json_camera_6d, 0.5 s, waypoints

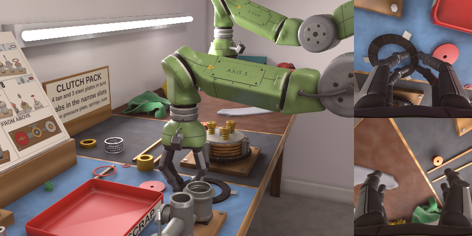R 148 -109 1193, 1 96 29, -81 18 -56, 126, tips 18 -74 147, 18 74 146, -18 74 146, -18 -74 147. L 17 143 809, 1 96 29, -97 -6 23, 14, tips 19 15 147, 18 -15 147, -18 -16 147, -18 15 147. Base. Camera 391, -1 -96 -29
{"right": {"position": [0.148, -0.109, 1.193], "rotation": [0.586, 0.232, -0.777, -0.810, 0.182, -0.557], "gripper": 0.126, "thumb": [0.018, -0.074, 0.147], "index": [0.018, 0.074, 0.146], "middle": [-0.018, 0.074, 0.146], "ring": [-0.018, -0.074, 0.147]}, "left": {"position": [0.017, 0.143, 0.809], "rotation": [-0.233, 0.284, -0.930, -0.972, -0.055, 0.227], "gripper": 0.014, "thumb": [0.019, 0.015, 0.147], "index": [0.018, -0.015, 0.147], "middle": [-0.018, -0.016, 0.147], "ring": [-0.018, 0.015, 0.147]}, "base": [0.000, 0.000, 0.000]}

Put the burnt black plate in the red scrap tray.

{"right": {"position": [0.148, -0.109, 1.193], "rotation": [0.586, 0.232, -0.777, -0.810, 0.183, -0.557], "gripper": 0.126, "thumb": [0.018, -0.074, 0.147], "index": [0.018, 0.074, 0.146], "middle": [-0.018, 0.073, 0.147], "ring": [-0.018, -0.074, 0.147]}, "left": {"position": [0.017, 0.145, 0.809], "rotation": [-0.233, 0.284, -0.930, -0.972, -0.055, 0.227], "gripper": 0.000, "thumb": [0.019, 0.005, 0.143], "index": [0.018, -0.002, 0.142], "middle": [-0.018, -0.003, 0.142], "ring": [-0.018, 0.004, 0.142]}, "base": [0.000, 0.000, 0.000]}
